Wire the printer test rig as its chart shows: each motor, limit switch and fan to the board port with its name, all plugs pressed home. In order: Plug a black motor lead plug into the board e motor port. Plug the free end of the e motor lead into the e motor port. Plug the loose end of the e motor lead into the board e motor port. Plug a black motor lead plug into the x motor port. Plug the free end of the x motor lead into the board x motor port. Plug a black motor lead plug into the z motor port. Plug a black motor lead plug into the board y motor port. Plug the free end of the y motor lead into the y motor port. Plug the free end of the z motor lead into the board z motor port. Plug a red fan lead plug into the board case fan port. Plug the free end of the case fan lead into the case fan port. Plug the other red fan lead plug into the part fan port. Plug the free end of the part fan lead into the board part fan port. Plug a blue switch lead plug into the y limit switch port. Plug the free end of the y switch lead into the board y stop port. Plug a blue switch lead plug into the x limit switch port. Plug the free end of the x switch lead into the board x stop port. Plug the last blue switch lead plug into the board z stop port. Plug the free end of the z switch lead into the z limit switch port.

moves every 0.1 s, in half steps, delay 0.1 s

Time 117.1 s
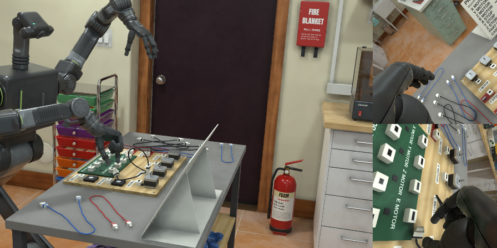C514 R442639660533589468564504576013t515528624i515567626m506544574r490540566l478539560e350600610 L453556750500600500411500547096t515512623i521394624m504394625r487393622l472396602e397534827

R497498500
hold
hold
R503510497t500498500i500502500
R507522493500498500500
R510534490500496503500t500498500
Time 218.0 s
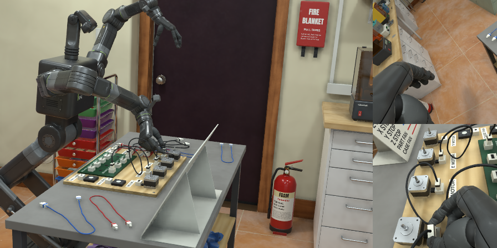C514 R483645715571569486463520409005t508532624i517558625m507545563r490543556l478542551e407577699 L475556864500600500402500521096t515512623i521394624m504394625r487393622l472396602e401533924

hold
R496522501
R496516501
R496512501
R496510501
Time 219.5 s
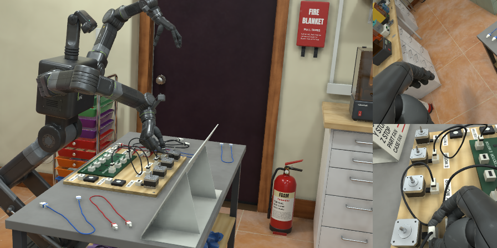C514 R483645715562576483452521415004t505531624i517556624m507545563r490543556l478542550e410577701 L475556864500600500402500521096t515512623i521394624m504394625r487393622l472396602e401533924

R499514499t512524492i501482492
R497512497t509523492i497483492
R500510494t507523493
Rt508522493i497483493
R500510497i498483493
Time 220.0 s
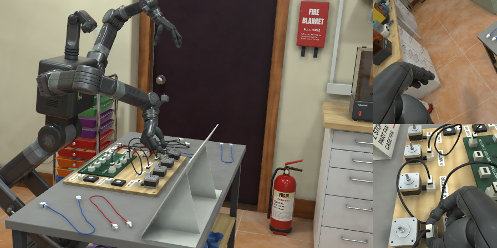C514 R483646716560579483448521417005t509531624i521557625m507545563r490543556l478542550e411577702 L475556864500600500402500521096t515512623i521394624m504394625r487393622l472396602e401533924

R500504500
R500500500t508521494i500483493
R500500500
Rt507520494
hold
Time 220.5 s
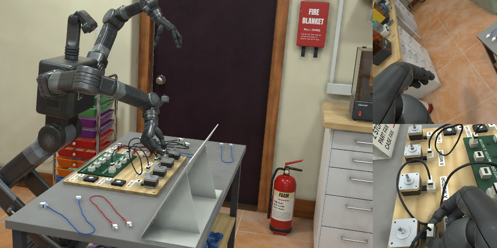C514 R483646715559579483448521417006t510531624i518558625m507545563r490543556l478542550e411577702 L475556863500600500402500521096t515512623i521394624m504394625r487393622l472396602e401533924

hold
R499498501t504513497i500488496
Rt501503499i500497499
R499496501t500499500i500501500
R497494500t501499500i501501500
R491476503499500499500t501498500i500502500
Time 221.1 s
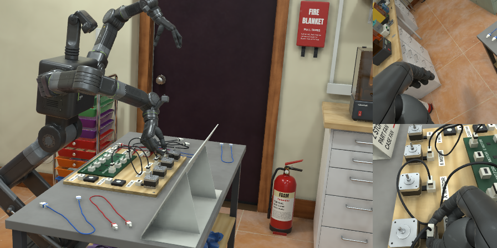C514 R483646715559579483448521417007t509530624i517560626m507545563r490543556l478542550e411577702 L476556863500600500402500521096t515512623i521394624m504394625r487393622l472396602e401533924

R483452505499498499500t501497500i500502500
R471418514491488503500t502494500i499507500m500499503r500499502l500499501e473452495
R464400521484478507500t503495500i498508500m500498506r500498506l501498505
R469416522477466511500t504497500m500498507r500499504l500498504
R483452514473462512500m500499507r500498506l501498506
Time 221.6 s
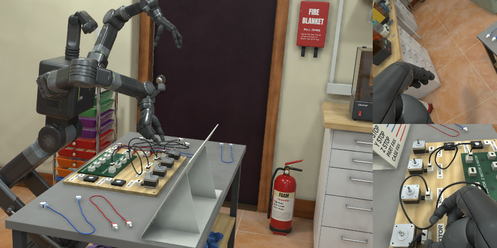C514 R478632718559579484455515412016t511525624i517567626m507544566r490542558l478541552e406569701 L476556863500600500402500521096t515512623i521394624m504394625r487393622l472396602e401533924

R504516499480472511500t502500500m500500505r500499505
R523562486m500500502l501500504
R524570485m500501502l501500502
R517546489r500500501l500500502
R507518496l500500501
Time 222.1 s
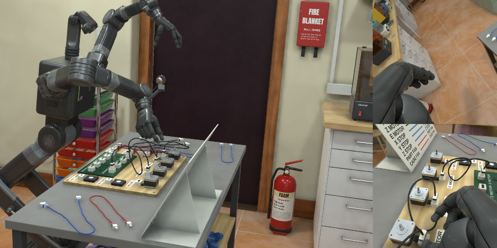C514 R479636718556581484471501404018t514524624i515570626m507543573r490541565l479539559e407570701 L476556863500600500402500521096t515512623i521394624m504394625r487393622l472396602e401533924

hold
hold
hold
hold
R501508499499498499500
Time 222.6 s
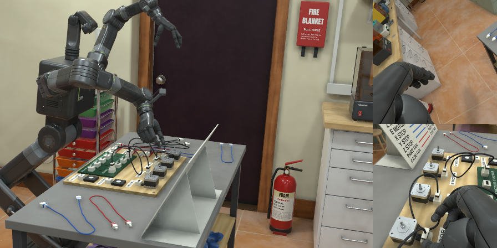C514 R481638717556581484471501404018t514524624i515570626m507544574r490541566l478539560e408571701 L476556863500600500402500521096t515512623i521394624m504394625r487393622l472396602e401533924

R504520499497498497500
R507528496496498496500
R509528494496498496500
R507522496497496497500
R503514497
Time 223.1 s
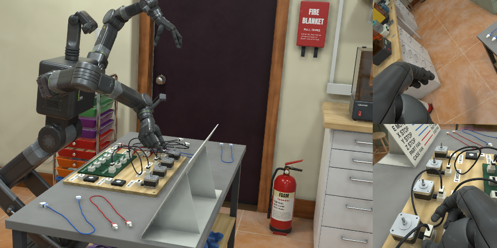C514 R482644716559579483473499404018t514524624i515570626m507544574r490541566l478539560e410574702 L476556863500600500402500521096t515512623i521394624m504394625r487393622l472396602e401533924

R501504499499500499500
hold
hold
Rt501503500i500496499
Rt501505500i500494499
Ri500494500
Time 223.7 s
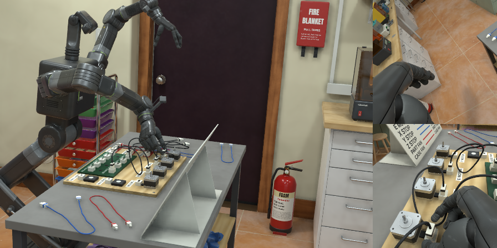C514 R483645716559579483474499404017t514524624i515569626m507544574r490541566l478539560e411575702 L476556863500600500402500521096t515512623i521394624m504394625r487393622l472396602e401533924

Rt500504500
Rt500504500i500496500
Rt500504500i500495500
Rt500504500i500494500
Rt500502499i500496499
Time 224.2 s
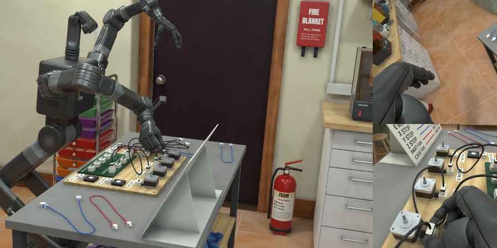C514 R483645716559579483474499404008t515530624i515563626m507544574r490541566l478539560e411575702 L476556863500600500402500521096t515512623i521394624m504394625r487393622l472396602e401533924

Rt501509497i502490496m500500498r500500499l501500498
Rt502516494i503484493m500500497r500500497
Rt502518494i503483493l501500497
R497498500t502518494m500500497r500500497
Rm500500497r500500497l501500497
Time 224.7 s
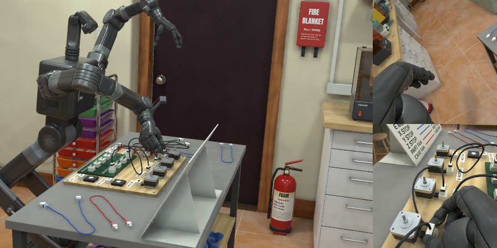C514 R483645716559579483474499404006t515532624i516560625m507544571r490540563l479539557e411575702 L476556863500600500402500521096t515512623i521394624m504394625r487393622l472396602e401533924

Rm500500497
Rm500500497r500500497l500500498
Rm500500497r500501497l500500498
hold
Rm500500497r500501497l500501498
hold
Rm500500497r500501498
R499500499503498500500t503527489i505474488r500502499l500501499
R497506497508496500500t504537482i507466481
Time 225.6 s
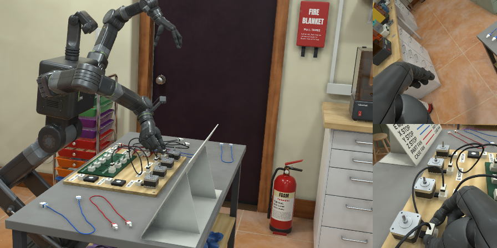C514 R483645716559579483474499404006t515532624i516560625m507544564r490541557l479540552e411575702 L476556863500600500402500521096t515512623i521394624m504394625r487393622l472396602e401533924

R497510497i507465481m500501500l500501499e486514486
R497514497506498500500e492520489
R499514499i507465480l500501500e499522493
Rt504536482e500512497 Le501504499
R499512499500500503500
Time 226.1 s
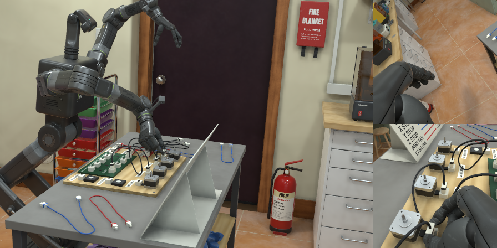C514 R483646716560579487476503403005t516533623i516560625m507545563r490543556l478541551e408578699 L475556864500600500402500521096t515512623i521394624m504394625r487393622l472396602e401533924

R499506499
R499504499
R499500499
R499498499
hold
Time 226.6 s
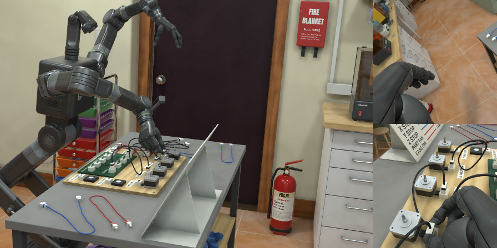C514 R483646716560579487476503403005t516533623i516560625m507545563r490543556l478542551e408578699 L475556864500600500402500521096t515512623i521394624m504394625r487393622l472396602e401533924

hold
Rt504528488i505472487
R497498500t501510497i501490497
Rt500499500i500501500
R497494500t500499500i500501500
R490478504t500498500i500502500
R479454510i500502500
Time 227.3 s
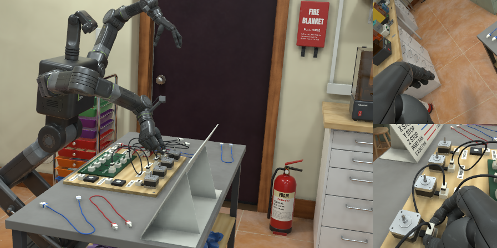C514 R483646716559580487476503403008t515530624i516562625m507545563r490543556l478542551e408578699 L476556863500600500402500521096t515512623i521394624m504394625r487393622l472396602e401533924

R466418516t500494500i500505500m500499502r500499501l500499501
R454392522i500506500m500500502r500500503l500500503
R450376529503502500500m499498507r500498506l500499504
R453380532506506503500t500499500i499502500m499498508r500499503l501497504e469446502
R467400532521520513500m499499507r500497504l501498505e487446515
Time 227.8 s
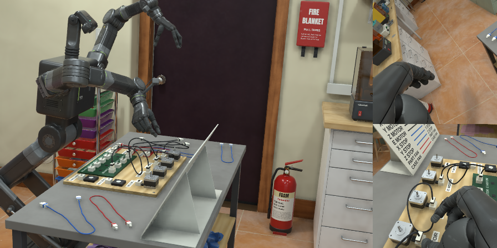C514 R474625720560579488475504403017t515525624i516568625m507544566r490542559l478541554e400569697 L475556863500600500402500521096t515512623i521394624m504394625r487393622l472396602e401533924

R481430532538536522500m500500502r500499505e502440531
R497464537549550522500m500501502e518442544
R506486541549558519500r500500502l500500502e532462544
R513506548546560516500r500500501e546492539
R518518555542560512500m500500501
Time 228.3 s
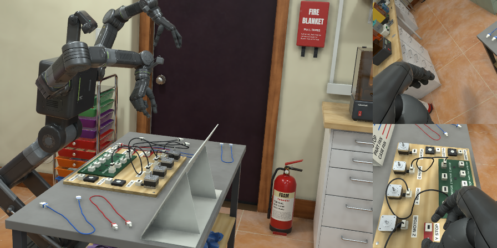C514 R469610729545589497444526421016t515525624i515569625m506543573r490540566l478539559e402556704 L475556863500600500402500521096t515512623i521394624m504394625r487393622l472396602e401533924

R520526564539560509500m500500501
R523528572538560508500
R523532578537560506500
R523534581535558505500
R521534582535558502500
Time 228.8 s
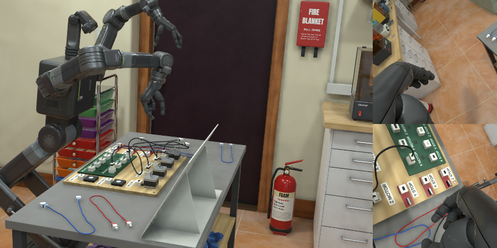C514 R474616744539592506414538467016t515525624i515569625m506543574r490540566l478539560e414561712 L476556863500600500402500521096t515512623i521394624m504394625r487393622l472396602e401533924

R523532581537558501500
R523532578538558499500
R521532574541556499500
R519530565547556497500
R513526554550556494500
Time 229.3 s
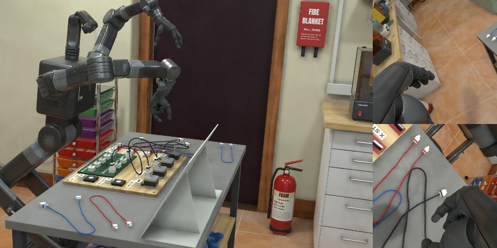C514 R481626768542589515412536532016t515525624i515569625m506543574r490540566l478539560e420569714 L476556864500600500402500521096t515512623i521394624m504394625r487393622l472396602e401533924

R509524544555554491500
R505524537560548487500
R507528530564540483500
R509536527561534480500
R519552529544522482500
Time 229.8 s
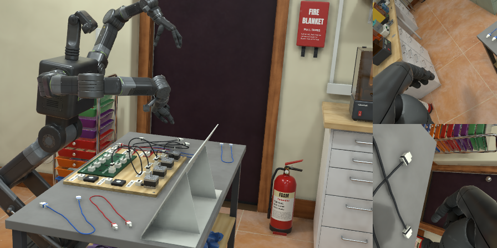C514 R485632780559574533439513578016t515525624i515569625m506543574r490540566l478539560e413584702 L476556863500600500402500521096t515512623i521394624m504394625r487393622l472396602e401533924

R528564532523512489500
R526554527509502494500
R518538519
R507516507
hold
